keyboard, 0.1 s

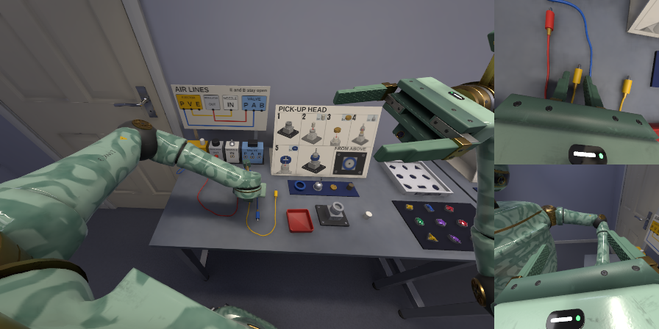R 158 119 201, -99 7 -8, -8 -11 99, 110. L 16 556 389, 7 87 49, 99 0 -14, 27. Base. Camera 571, 0 71 70, 100 0 0

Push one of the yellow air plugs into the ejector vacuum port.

L> a1 x27
